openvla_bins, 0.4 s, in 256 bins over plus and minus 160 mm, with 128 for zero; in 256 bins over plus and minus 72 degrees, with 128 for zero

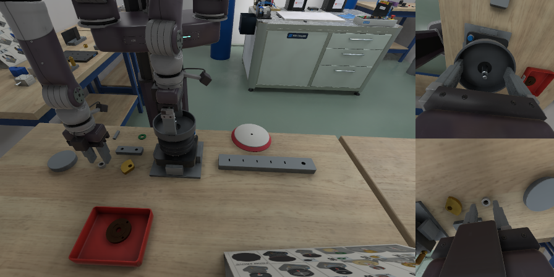R -339 61 602, -1 73 68, -100 -4 3, 37. L -95 -45 550, -2 73 68, -5 68 -73, 92. Base. Camera 499, 2 -73 -68

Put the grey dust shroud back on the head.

128 128 128 128 128 128 100 128 130 129 128 128 128 255 128 128 128
